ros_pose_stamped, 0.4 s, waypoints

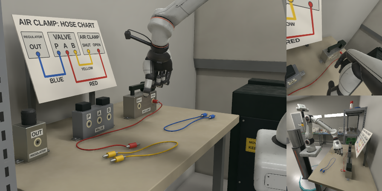R 593 -188 121, 13 15 -98, 26 -96 -11, 36, tips 21 27 163, 22 107 165, 8 62 105, -14 57 93, -30 56 85. Base. Camera 190 891 338, 35 -92 -19, -93 -36 0
pose: {position: {x: 0.5929, y: -0.1882, z: 0.1207}, orientation: {x: -0.987, y: -0.126, z: -0.074, w: 0.067}}
gripper: {position: 0.0357}
thumb: {thumb_x: 0.0214, thumb_y: 0.0274, thumb_z: 0.1628}
index: {index_x: 0.0216, index_y: 0.1066, index_z: 0.1652}
middle: {middle_x: 0.0083, middle_y: 0.0621, middle_z: 0.1051}
ring: {ring_x: -0.0143, ring_y: 0.0571, ring_z: 0.0935}
little: {little_x: -0.0300, little_y: 0.0559, little_z: 0.0847}
base: {forward: 0.0000, left: 0.0000, turn_left: 0.000}

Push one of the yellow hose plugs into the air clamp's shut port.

pose: {position: {x: 0.5883, y: -0.0897, z: 0.1205}, orientation: {x: -0.965, y: -0.243, z: -0.069, w: 0.070}}
gripper: {position: 0.0413}
thumb: {thumb_x: 0.0210, thumb_y: 0.0234, thumb_z: 0.1711}
index: {index_x: 0.0214, index_y: 0.1112, index_z: 0.1741}
middle: {middle_x: 0.0083, middle_y: 0.0621, middle_z: 0.1052}
ring: {ring_x: -0.0144, ring_y: 0.0571, ring_z: 0.0933}
little: {little_x: -0.0298, little_y: 0.0560, little_z: 0.0848}
base: {forward: 0.0001, left: 0.0002, turn_left: 0.000}
